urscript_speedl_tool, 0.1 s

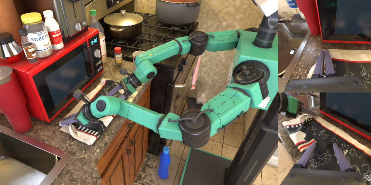R -141 605 689, -78 57 -26, -32 0 95, 60. L -295 592 558, -82 55 19, 23 0 97, 4. Camera 622, 0 62 78, 100 0 0

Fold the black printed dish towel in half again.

speedl(in_tool([0.000, 0.000, 0.000, 0.00, 0.00, 0.00]), a=5) # right
rq_move(63) # right
speedl(in_tool([-0.029, -0.001, 0.018, -0.01, -0.04, -0.01]), a=5) # left
rq_move(235) # left
